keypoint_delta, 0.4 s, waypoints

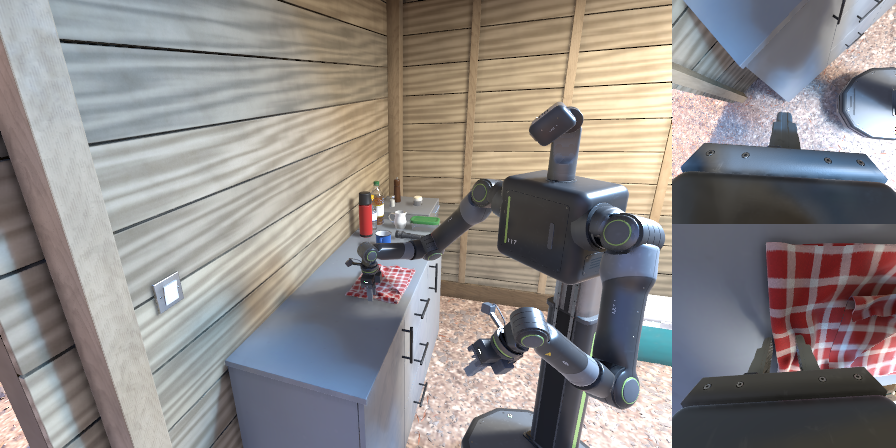R 99 808 1371, 6 99 13, 36 -14 92, 33. L 291 670 755, -41 83 37, 89 29 34, 0. Camera 830, -2 34 94, 100 6 0

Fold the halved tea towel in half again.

R489497472499500500499500500 L500500500500500500500500500
